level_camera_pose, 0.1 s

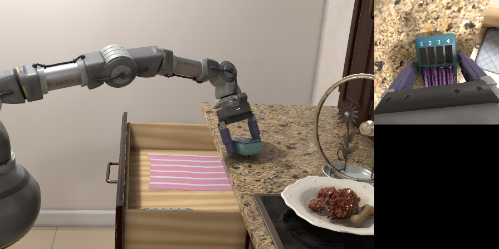R 205 572 1456, 34 86 -38, -84 9 -53, 92. Camera 785, 2 33 94, 100 -6 0
R551643614534586462416509447092

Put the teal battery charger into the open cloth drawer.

R551643614534586462416509447081
